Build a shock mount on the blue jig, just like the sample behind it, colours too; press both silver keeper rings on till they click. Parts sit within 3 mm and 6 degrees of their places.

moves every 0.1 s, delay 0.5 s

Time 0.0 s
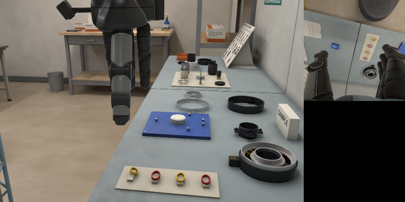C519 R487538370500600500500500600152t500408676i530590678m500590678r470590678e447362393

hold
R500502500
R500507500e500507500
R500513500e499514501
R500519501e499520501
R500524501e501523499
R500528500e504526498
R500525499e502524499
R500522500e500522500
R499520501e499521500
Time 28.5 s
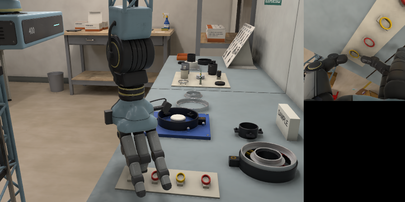C519 R486597407500600500540500408034t500470658i530622659m500527660r470625657e482412404

hold
Rt500504500i500503497m500495500
Rt500503500m500496500
Rt500503500
Rt500499499m500498499
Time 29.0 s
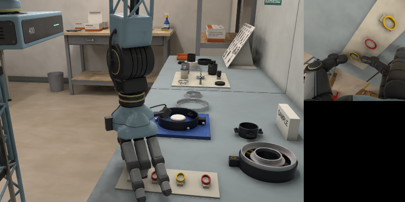C519 R486600407500600500540500408031t500471658i530622660m500526660r470625657e483415402

Rt500501498i500501499m500496498r500495504
R500499500i500497503m500495498r500493506
R500497499500501500500t500503498i500495504m500495498r500493506
R498494495500503500500i500494504r500492506
R497493491500506500500i500495504r500492506
R497498492500505500500i500494504r500492506
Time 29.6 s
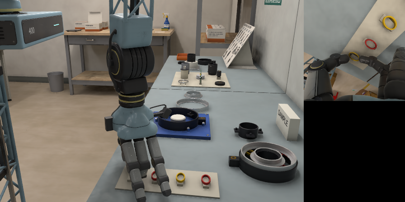C519 R486600407500600500540500408024t500474658i530621661m500522660r470625657e483415402

R498505495t500503499i500494504m500495498r500492505
R499506498i500497502r500494504
Ri500497502r500496502
Rt500503499i500497502m500497499r500496502
R500500501m500498500
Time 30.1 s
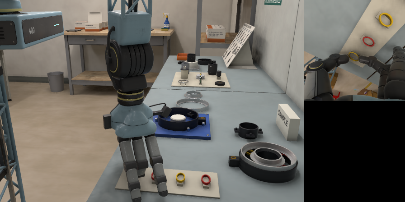C519 R485598404500600500534500406024t500474658i530612667m500521660r470612667e481413401

R500500500t500502501i500517486m500503502r500520485
Rt500500501i500517487m500501501r500520486
Rt500502500i500507495m500498500r500509494
Ri500492506m500497499r500492506
Rt500502499i500492506r500492506
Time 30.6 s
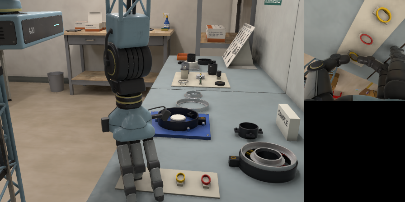C519 R485599404500600500534500406015t500477657i530606671m500516658r470603672e481415400

Rt500498501i500507494m500506501r500507494
Rt500494501i500511491m500510502r500511491
Rt500491501m500512501
Rt500491501m500509501
Rt500493501m500504500
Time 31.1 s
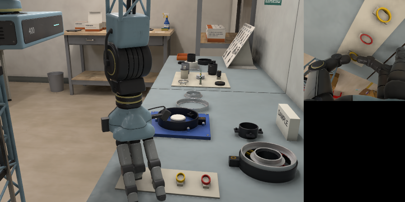C519 R485599404500600500534500406012t500479657i530614666m500515658r470614666e481415400

Rt500497500
Rt500499500
Rt500501500
R500498500
R500491500
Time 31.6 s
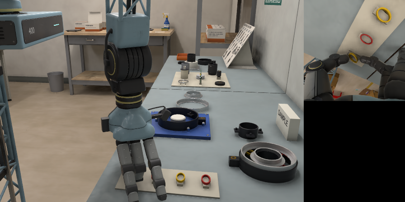C519 R485599404500600500534500406033t500471658i530624657m500527660r470624657e481415400

R500483500500501500500
R501478500
R501480500
R501489500
hold
hold
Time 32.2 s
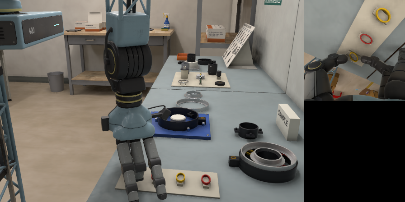C519 R485597404500600500534500406034t500470658i530624657m500527660r470624657e479411402

hold
Rt500499501m500501501
Rt500491509m500510509
Rt500472519m500532519
Rt500449518m500547517
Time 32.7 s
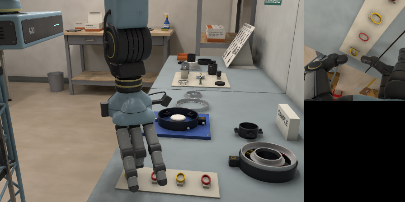C519 R485590404500600500533500406034t500470658i530624657m500527660r470624657e477406406

Rt500449509m500549507
Rt500469501
Rt500485498m500515498
Rt500493498
Rt500495498
R501496501t500500499m500497500
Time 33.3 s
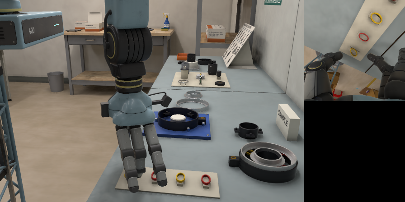C519 R485591404500600500533500406128t500424679i530624657m500576680r470624657e477406406

R504487503t500504499m500494500
R512479508500499500500t500508500m500491500
R526479517500498500500t500509499m500491499
R538484526500497501500t500510499m500490499
R545491531499496501500t500509500m500490500e518497555
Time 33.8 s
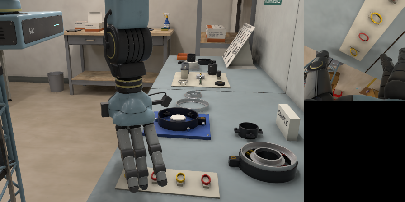C519 R486590404500600500533500406152t500409676i530624657m500590678r470624657e477405406

R546495533499495500500t500508500m500490500e517503550
R546498532500494500500t500506500m500490500
R546499531500494500500t500506500m500489500
R547500532500493500500t500507500m500489500
R546500533500493500500t500508499m500489500
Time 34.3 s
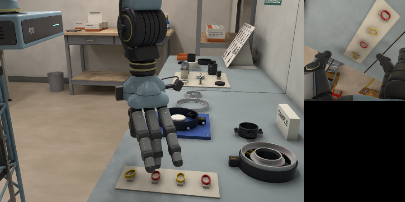C519 R498581412500600501536501407131t500421676i530624657m500575678r470624657e481399428

R546500533500493499500t500508499m500489500
R547500534500494499500t500508500m500495500
R547499533500494500500t500509500m500496500
R546499532500494500500t500509500
R546500530500494499500t500505500m500499500
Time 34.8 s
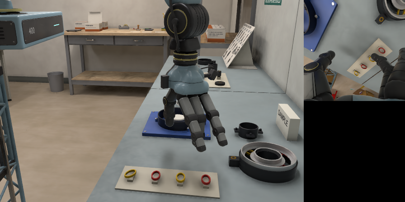C519 R526580431499600500547501412102t500432676i530624657m500557678r470624657e489404451

R546500529500495499500t500500501i500498502m500494500r500498502
R547501530500496499500t500499500i500501500m500499500r500501500
R546503531500497499500t500502500
R540509528500498499500t500504499
R532514522t500504500
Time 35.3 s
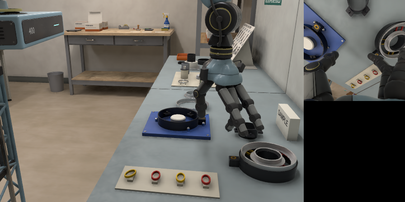C519 R549580447499600500556501417084t500443676i530624657m500551678r470624657e495412468

R518516512t500501500m500499500
R507514504t500503500i500499501m500494500r500499501
R501508500i500501499m500501500r500501499
R500504499m500502500
hold
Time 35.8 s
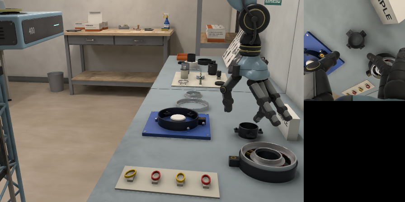C519 R574584463499600500561500421080t500445676i530624658m500549678r470624658e502426478

Ri500502498r500502498
hold
hold
R500503499r500503497
R499506498
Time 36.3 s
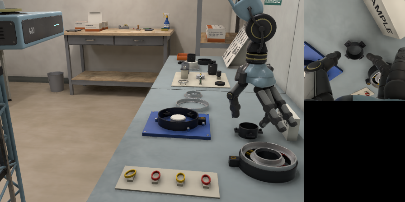C519 R576588464500600500561500421078t500448676i530623659m500549678r470623659e503430478

R499509498
R500510499t500502500i500502498m500498500r500502498
R500510500t500505500m500495500
R499509500t500501500m500498500
R499506500t500506499i500501499m500491499r500501499
R500503500t500501500i500503497m500499500r500503497
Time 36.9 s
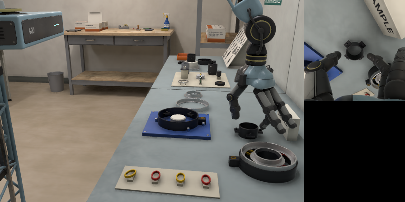C519 R576590464500600500561500421078t500448676i530623659m500549678r470623659e504431478

Rt500504500i500503497m500497500
R500501500t500506501m500496501
R500501500t500510500
R500501500t500506500m500495500
R500501500t500501500m500495500
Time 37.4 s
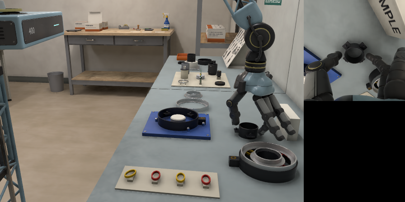C519 R576594464500600500561500421067t500452675i530621660m500543678r470621660e505434477

Rt500504499i500503497m500492498r500503497
Rt500512498i500499500m500481496r500499500
Rt500519495i500496503m500471491r500496503
R499498500t500520495i500494505m500470491r500494505
R498488500t500521495i500495504m500470491r500495504
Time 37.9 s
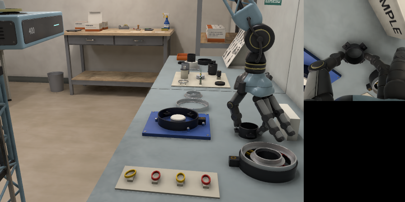C519 R576595464500600500561500421057t500458676i530621660m500539678r470621660e506435477

R496477502500501500500i500496502r500496502
R483472507500506500500i500497502r500497502
R469474512500512500500i500497502m500469491r500497502
R464481513500516500500i500494504r500494504
R465488512500518501500i500496503r500496503
R467494512500519501500
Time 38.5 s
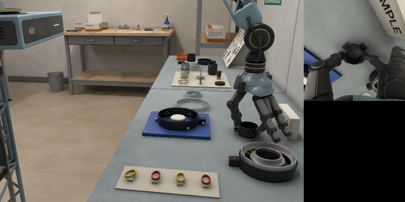C519 R575592464500600500561500421054t500460675i530612668m500538678r470612668e504430478

R468495512499519501500
R469495511499518501500i500502498r500502498
R469496511500518501500
R468496510500518500500i500501499r500501499
R466496512500518500500i500496502r500496502
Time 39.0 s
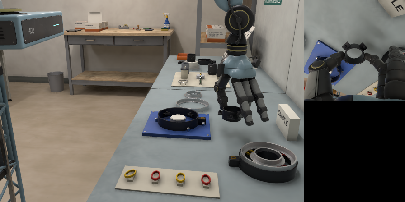C519 R557581471500600500535500406054t500460675i530606672m500538678r470606672e494416486

R461497514500518501500i500494503r500494503
R457500515500516501500
R458505514500510500500i500495502r500495502
R464510512i500495502r500495502
R477514507i500495502r500495502
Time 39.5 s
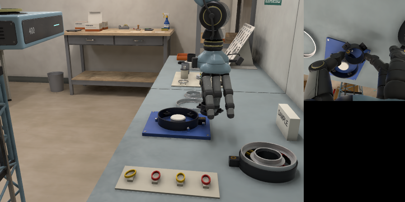C519 R542579476501600500504500400054t500460675i530607671m500537678r470607671e486408494

R491514503500500501500
R498509501
R499504500
R500500500
hold
